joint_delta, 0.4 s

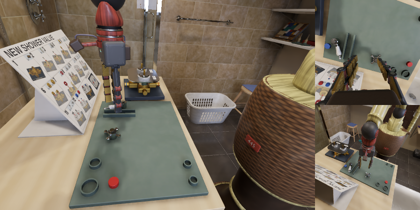R joints 12 26 31 79 0 44 154, 647 -131 123, 0 -1 -100, -25 97 0, 60. Torso joints 258. Camera 631 310 372, -23 -83 -51, -97 22 8

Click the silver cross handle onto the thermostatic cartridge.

R468538513483506465528500
